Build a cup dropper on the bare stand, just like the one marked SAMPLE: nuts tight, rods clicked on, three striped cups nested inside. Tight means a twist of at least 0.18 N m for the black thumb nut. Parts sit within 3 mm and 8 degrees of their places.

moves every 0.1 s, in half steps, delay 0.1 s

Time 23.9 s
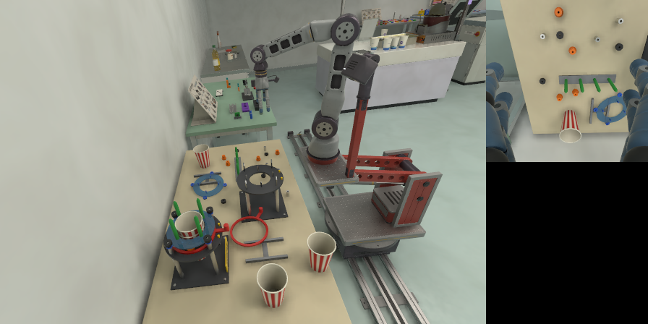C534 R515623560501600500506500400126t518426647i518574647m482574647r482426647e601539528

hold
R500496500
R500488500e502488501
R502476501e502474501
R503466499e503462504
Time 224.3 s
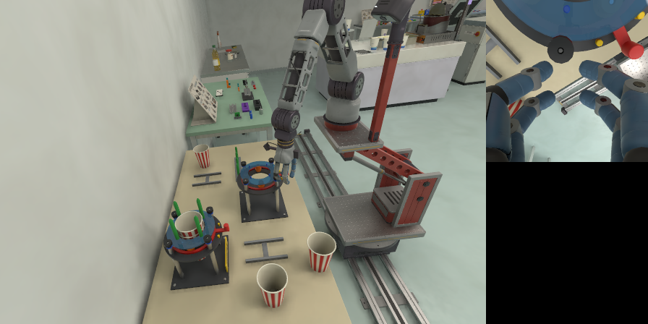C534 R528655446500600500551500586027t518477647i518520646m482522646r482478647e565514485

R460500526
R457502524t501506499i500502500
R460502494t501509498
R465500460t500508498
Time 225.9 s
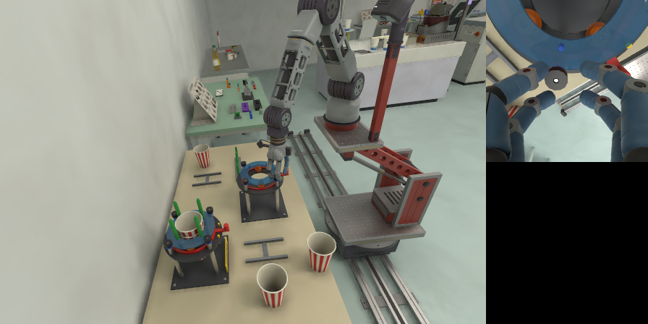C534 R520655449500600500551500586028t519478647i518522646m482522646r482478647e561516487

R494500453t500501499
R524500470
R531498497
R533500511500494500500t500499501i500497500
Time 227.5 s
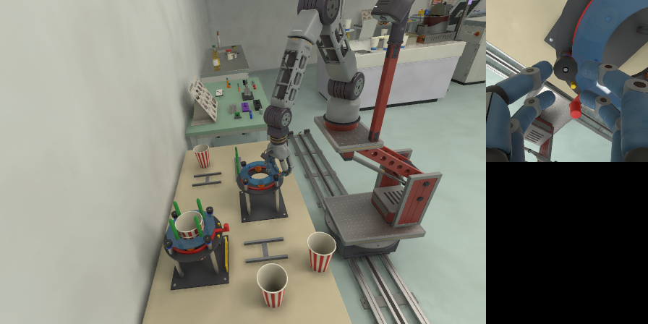C534 R522655450500600500430500572028t519478647i518522647m482522646r482478647e562515487

R500504500500488500500t500506500i500495500m500495500r500505500
R500506500500480500500t500506500i500491500m500492500r500509500
R500504500500484500500t500501499i500495500m500490500r500505500
Ri500500499m500495500r500505500
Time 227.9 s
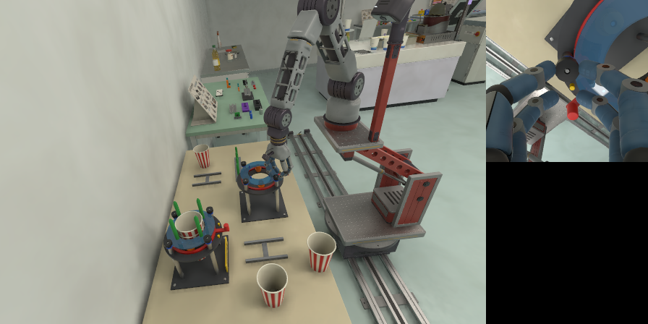C534 R522656450500600500424500565022t519481647i518520648m482515647r482485647e562515487

Rt500502499i500497499
R502502501t500513496i500482493m500488494r500514494
Rt500522491i500468486m500475486r500527486
Rt500528486i500459477m500468479r500533479
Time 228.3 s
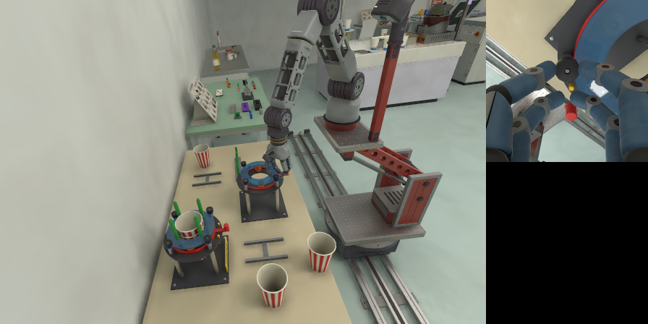C534 R522656450500600500423500564019t519483646i518518647m482506643r482495643e562515487

Rt499527486m500474483r500527482
hold
R503500502500502500500m500474484r500526483
R504500500500518500500
R507500499501534498500
R508500498499542497500
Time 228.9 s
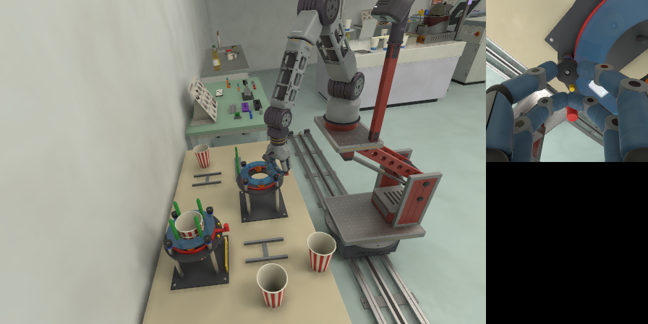C534 R522656450499600500429500570018t518484646i518518647m482505642r482496643e562515487

R508500498498540499500
R507500499500528500500
hold
hold
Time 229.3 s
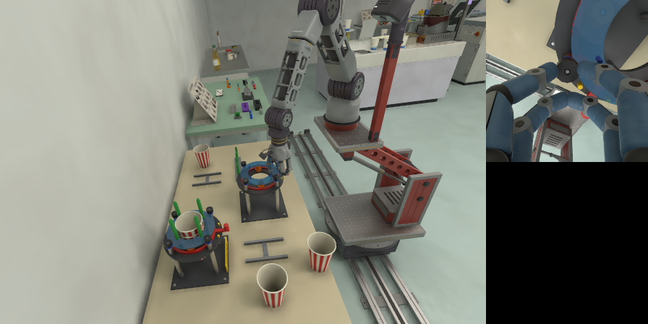C534 R523656449500600500446500584018t517484646i518518647m482505643r482496643e562515486

hold
R504500497500520500500
R505500496501542498500
R504500493499552497500
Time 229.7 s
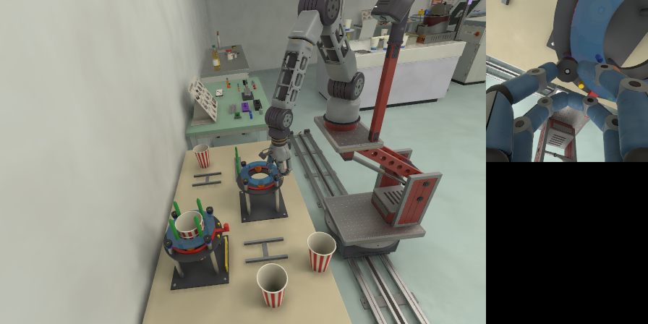C534 R523656449500600500454500589018t517484646i518518647m482505643r482496643e562515486

R504500493498548499500
R503500495500532500500
hold
R501500498500504500500t502526487i499461478
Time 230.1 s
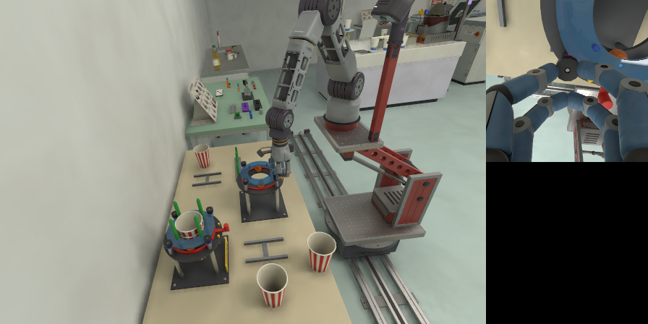C534 R524656448500600500480500598017t517484646i518518647m482505643r482496643e562516486

Ri498461478
Rt502520491i499469485m500480489r500520488
Rt500507498i499489497m500493497r500507497
R500498500t500499500i500499500m500499500r500500501
Ri500500499m500501500r500499500
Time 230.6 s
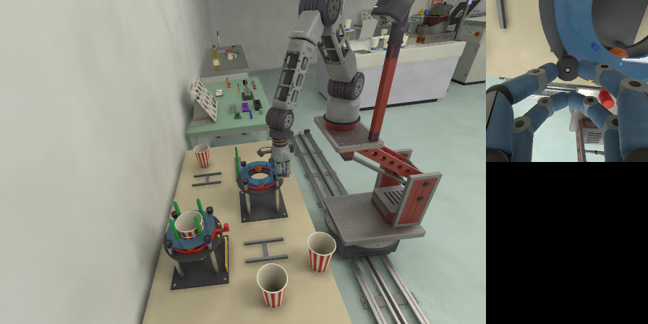C534 R524656448500600500480500598019t516484646i518519647m482506643r482495643e562515486

Rt500499499i500500499
Ri500500499m500500499r500500499
Rt500498500i500502500m500502500r500498500
Rt501493500i500506500m500510501r500490501
Rt501492501i500506500m500514503r500486502
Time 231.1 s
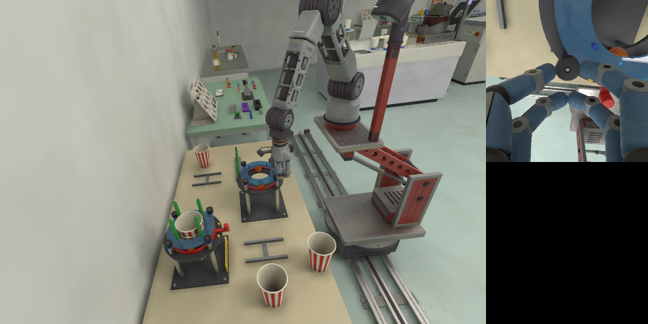C534 R524656448500600500481500598025t516481646i518521647m482509643r482492644e562515486

Rt501495500i500503499m500513502r500486502
Rt501499501i500500499m500509502r500491502
R500496500t501501500i500499500m500504501
R498478503m500502501r500498501
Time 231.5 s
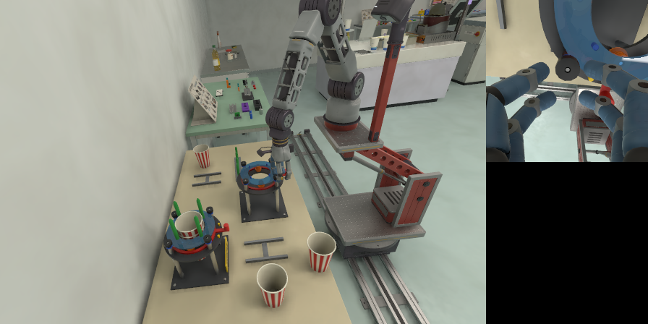C534 R524656448500600500481500598035t518475647i518525646m482523646r482478646e563515486

R491460511500504500500
R466460545500514500500r500499500
R439474581500524500500
R425488602500530500500
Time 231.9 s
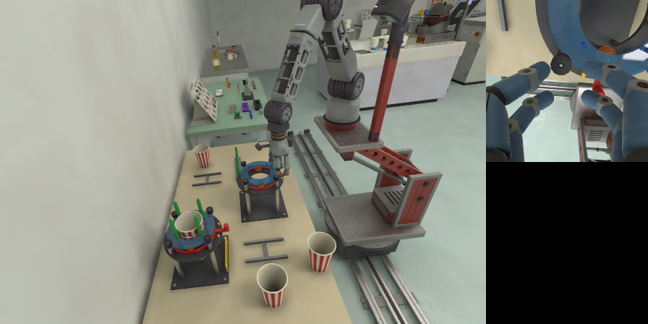C534 R519649454500600500487500599033t518476646i518525647m482524647r482476647e562511494

R424496604500530500500
R422500603500530500500
R422502603502532501500
R424508604502532501500
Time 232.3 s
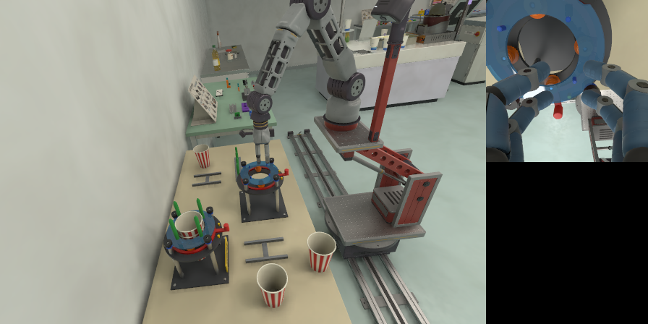C534 R504648476500600499509501600033t518476646i518525647m482524647r482476647e555512505

R425518602502530501500
R431546592502526501500
R439574581502524501500
R446592573502522501500
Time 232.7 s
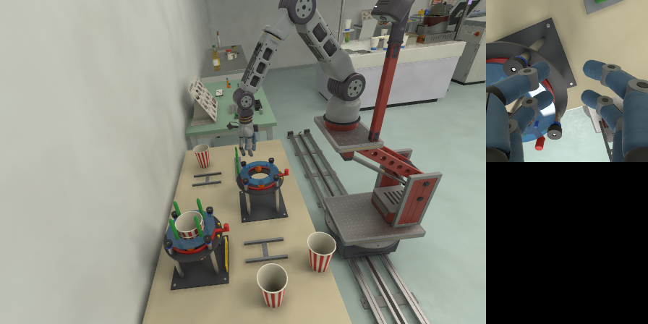C534 R489655496500600500530500596033t518476646i518525647m482524647r482476647e542519513

R449592568500520500500
R458582555500516500500
R470568543501512503500
R482548524501508503500
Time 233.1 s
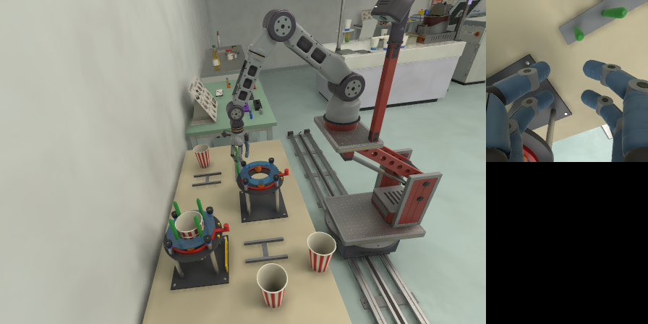C534 R480673509501600499542500591033t518476646i518525647m482524647r482476647e529531519

R491536511
R496518503
hold
hold
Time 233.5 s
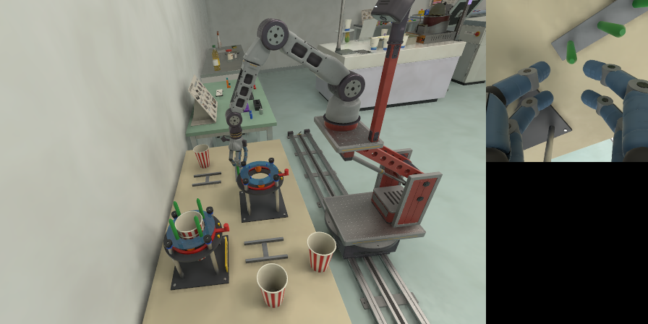C534 R478679511500600500544500590033t518476646i518525647m482524647r482476647e526535519

hold
R503528504t500501500i500498500m500498500r500502500
R504554509t500505500i500495500m500495500r500505500
R502560508t500508500i500492500m500491500r500509500
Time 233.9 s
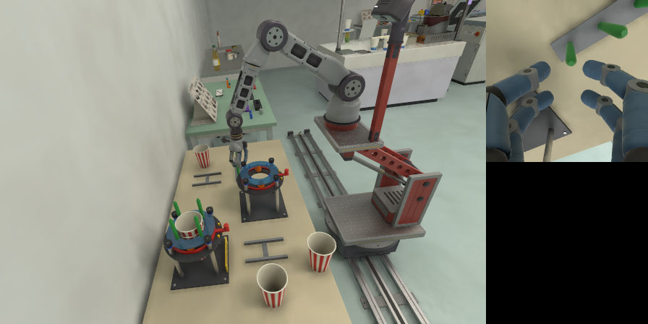C534 R478684512500600500544500590030t518477646i518523647m482522647r482478647e523538519

R503544504t500510500i500490500m500489500r500511500
R500524500t500503500i500498500m500498500r500502500
R500508500t500507498i500488496m500489496r500511496
Rt500501500i500498500m500498500r500502500
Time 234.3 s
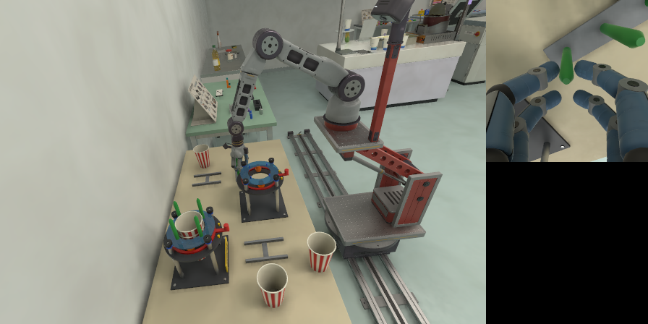C534 R479690513500600500544500590013t518485646i518515646m482514646r482486646e520543519

Rt500504501i500497501m500497501r500503501
Rt500506497i500492497m500493497r500507497
Rt500515492i500477488m500479488r500521488
Rt500518490i500472484m500475485r500525485
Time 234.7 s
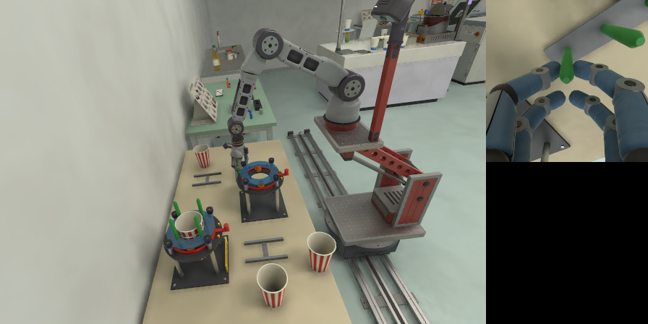C534 R479690513500600500544500590008t518488645i518512646m482506643r482494643e520543519

Rt500515492i500476487m500482490r500518490
Rt500520490i500470484m500477487r500523487
Rt500523488i500467481m500473484r500526484
Ri500467480m500473483r500527483
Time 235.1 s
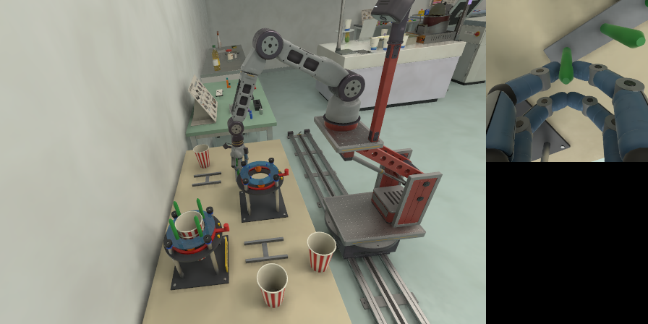C534 R479690513500600500544500590006t518489645i518511645m482505643r482495643e520543519

Rt500523487i500467479m500473482
Rt500517492i500474486m500480489r500520489
Rt500511496i500482492m500488495r500512495
Rt500509496i500485493m500491496r500509496
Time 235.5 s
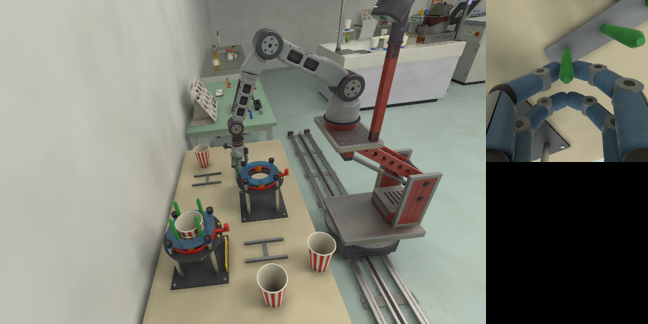C534 R479690513500600500544500590007t518489645i518511645m482505644r482494643e520543519

hold
Rt500511495m500490495r500510495
Rt500508496i500489495m500492496r500508496
R500502500t500503499i500496499m500497499r500503499
Rt500499500i500500501m500501500r500499500
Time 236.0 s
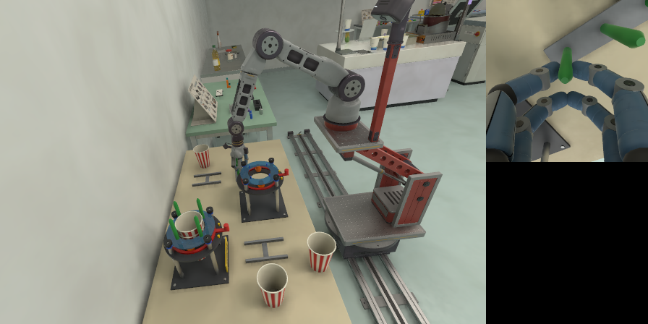C534 R479690513500600500544500590008t518488646i518511645m482505644r482494644e520543519

Ri500501500
Rt500499500m500501500r500499500
Rt500499500i500501499
Rt500497500i500503500m500503500r500497500
Rt500493500i500508500m500510501r500491501
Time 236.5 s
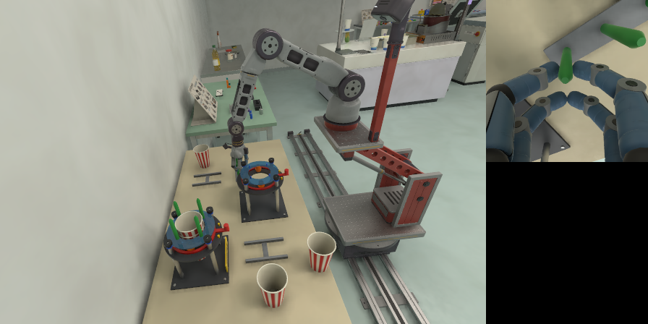C534 R479691513500600500544500590013t518485646i518514646m482508644r482492644e520543519

Rt500490501i500510501m500514502r500486502
Rt500493501m500513502r500488502
Rr500492501
Rm500505501r500496501
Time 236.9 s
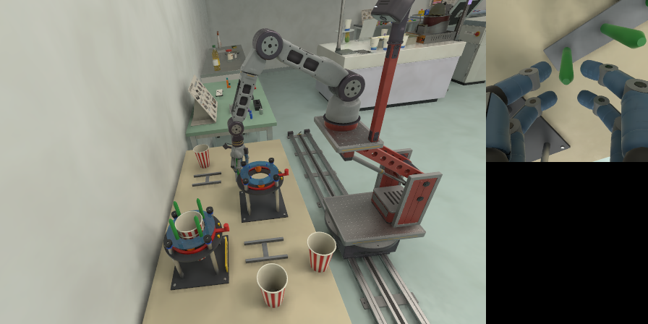C534 R479691513500600500544500590031t518476647i518523646m482522646r482478646e520543519

R500486500i500501500
R500468500500502500500r500498500
R498448499500516500500r500499500
R496442495500532500500
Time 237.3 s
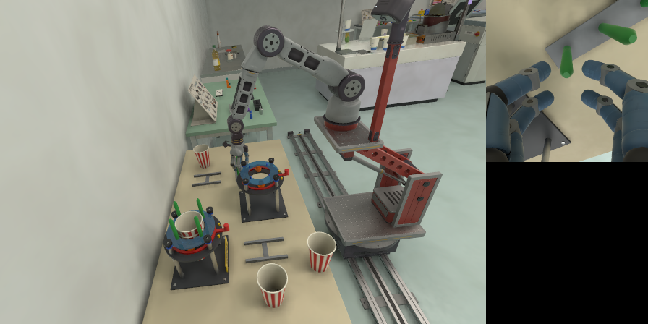C534 R478685513500600500548500588032t518476647i518524647m482524647r482476646e523538519

R497458494500542500500
R497484494501544498500
R496498495500534500500
R497500498500524500500
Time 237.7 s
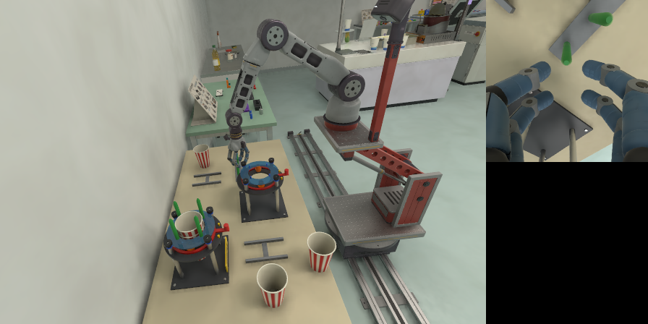C534 R477679511500600500571500571032t518476647i518524647m482524647r482476646e526535519

hold
R500500500500504500500
hold
R500500500
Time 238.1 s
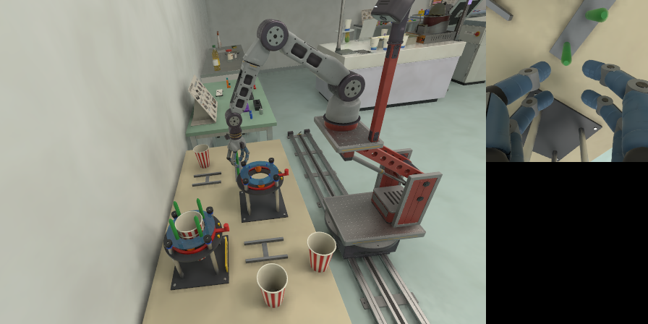C534 R477679511500600500575500567032t518476647i518524647m482524647r482476646e526535519

R500504500t500503500i500499500m500498500r500501500
R500524500t500506500i500495500m500494500r500505500
R497548501t500509500i500492500m500491500r500508500
R497556501t500506500i500489500m500489500r500510500
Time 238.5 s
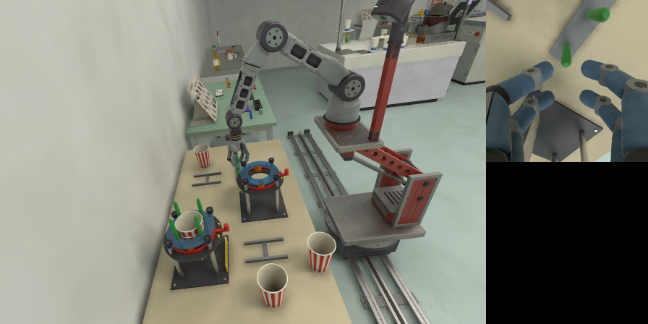C534 R477684511500600500575500567022t518482647i518520647m482519647r482480647e523539518

R499546502t500506500i500495500m500494500r500507500
R500526500t500505500i500495500m500494500r500505500
Rt500502499i500498499m500497499r500502499
Rt500507497i500488496m500488495r500510496
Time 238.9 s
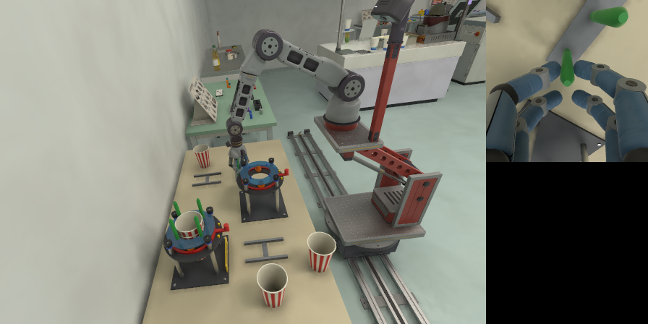C534 R477690512500600500575500567011t518487647i518514647m482511647r482487646e520543518

Rt500513494i500481491m500482491r500517492
Rt500514494i500480492m500483492r500517493
Ri500482492m500488494r500513494
Rt500512495i500483493m500489495r500511495
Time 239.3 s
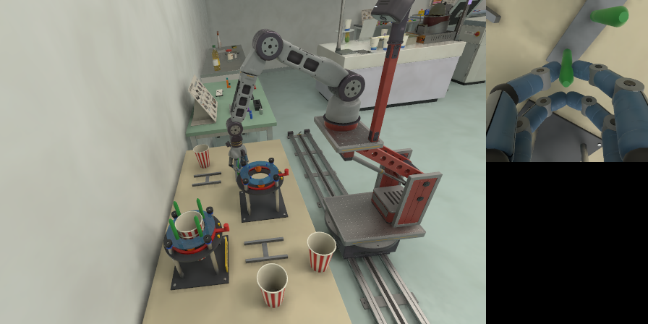C534 R477690512500600500575500567008t518488646i518512646m482505644r482493644e520543518

Rt500511495i500484493m500490496r500510496
Rt500513494i500482492m500489495r500511495
Rt500520490i500472485m500478487r500522488
Rt501526485i500465478m500471480r500529481
Ri500464478
Rt500526485m500471480r500529481
hold
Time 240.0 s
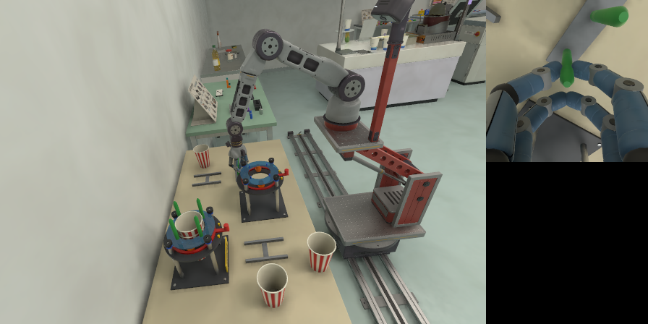C534 R477690512500600500575500567007t519489646i518512646m482504643r482494644e520543518

Rt500521489i500470483m500477486r500523486
Rt500514494i500478490m500486493r500515493
Rt500512495i500482492m500489495r500511495
R500498500
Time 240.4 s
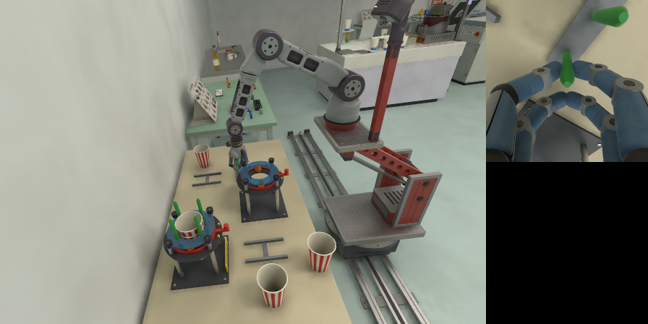C534 R477690512500600500575500567007t518489646i518512646m482504644r482494644e520543518

R501480498
R504454493
R509422475500498500500
R514398455500494500500
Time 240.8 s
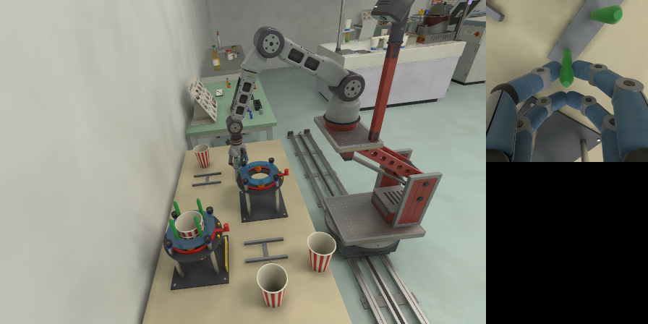C534 R478684511500600500574500567008t518488646i518512646m482504644r482493644e525537517

R519386442499492497500
R522386436499492497500t500514494i500480491m500486493r500514493
R521388434500492500500t500517492i500476488m500483490r500517491
R522390432500492500500t500519490i500473486m500480488r500521488
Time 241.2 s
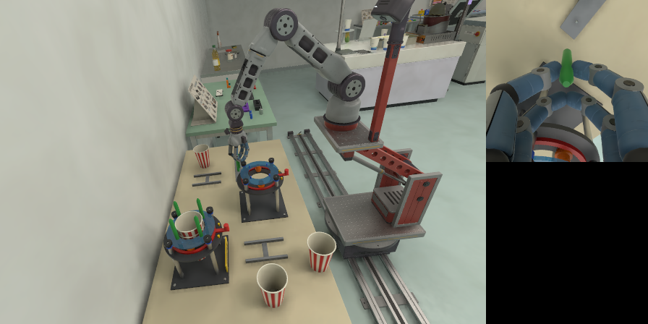C534 R481661498500600500571500571008t518489646i518512646m482504644r482494644e539521513

R523394430501492498500t500522489i500470483m500476486r500524486
R526400425499492497500t500524487i500467480m500474483r500527483
R530422409498490499500t500526485i500464477m500471480r500529480
R534452393498486499500
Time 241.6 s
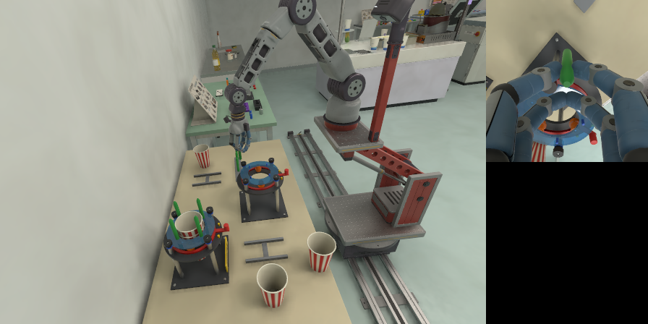C534 R486639483500600500566500575007t518489646i518512646m482504644r482494644e552512508

R539480380500486500500r500529481
R540494378500486500500t500523487i501466480m500474483r500526484
R536504394500488500500t500522488i501467481m500475484r500525485
R528510417498490499500t500518491i501473486m500480489r500520489
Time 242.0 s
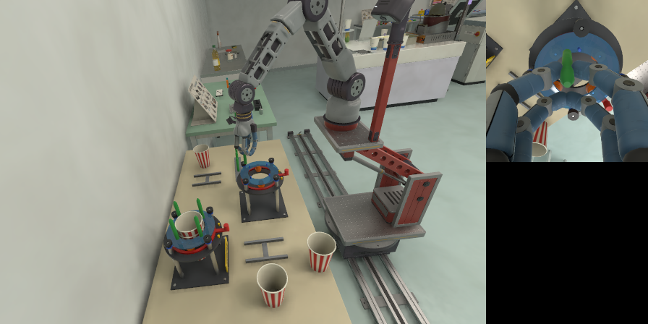C534 R493635459500600500558500581007t518489646i518512646m482504644r482494644e556514497

R515516449498492499500t500517491i501474486m500481489r500519489
R507522474t500511495i501482492m500489495r500511495
R502518492i501482492
R501508498t500512495i501482492
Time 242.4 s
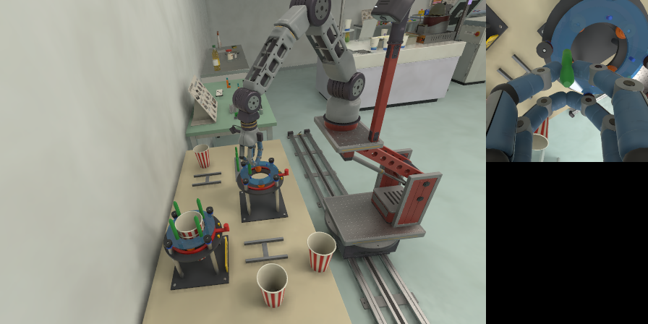C534 R496639449500600500555500584007t518489646i518512646m482504644r482493644e556516492

Ri501482492
hold
hold
R500502500
R502506501
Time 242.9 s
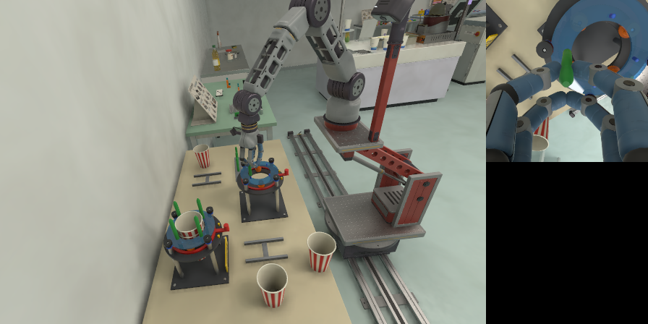C534 R496639449500600500555500584008t518488647i518512646m482504644r482493644e555516492

R502510501
R500510500
R500510500
R502510501
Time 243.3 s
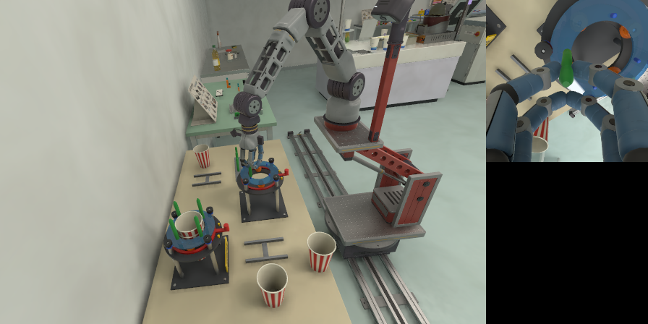C534 R496641449500600500555500584008t518488647i518512646m482504644r482493644e555517492

R502510501
R502512501
R500512500
R500512500
